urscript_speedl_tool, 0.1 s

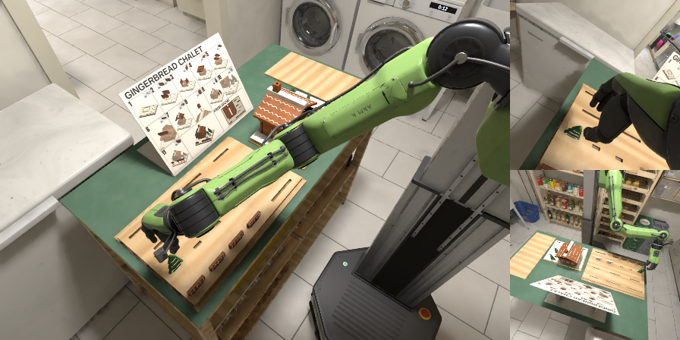R -212 676 327, -5 100 -7, -79 0 61, 39, tips 15 20 124, 24 74 125, 6 74 125, -10 40 66. Base. Camera 836, -1 78 62, 100 1 0

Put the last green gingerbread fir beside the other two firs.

speedl(in_tool([-0.005, -0.001, 0.094, 0.00, 0.00, 0.00]), a=5)
rq_move(152)
set_thumb([0.000, 0.000, 0.000])
set_index([0.000, 0.000, 0.000])
set_middle([0.000, 0.000, 0.000])
set_ring([0.000, 0.000, 0.000])
set_base([0.000, 0.000, 0.00])
